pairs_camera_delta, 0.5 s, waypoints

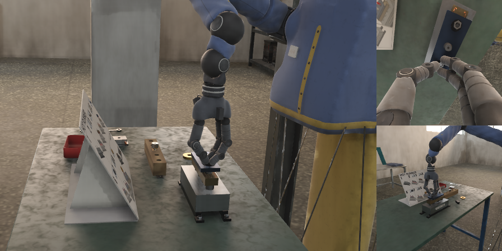R 56 88 1284, -5 96 28, 88 -9 47, 0, tips 0 -11 176, 15 12 179, -15 6 176. Base. Camera 604, 5 -96 -29

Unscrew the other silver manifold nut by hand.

position x=+2 y=+1 z=+0 rotation rx=+3.3 ry=-58.1 rz=-17.3 grip=+1 thumb thumb_x=+0 thumb_y=+7 thumb_z=-3 index index_x=+0 index_y=-10 index_z=-4 middle middle_x=+0 middle_y=+1 middle_z=+1 | base forward=+0 left=+0 turn_left=+0.0
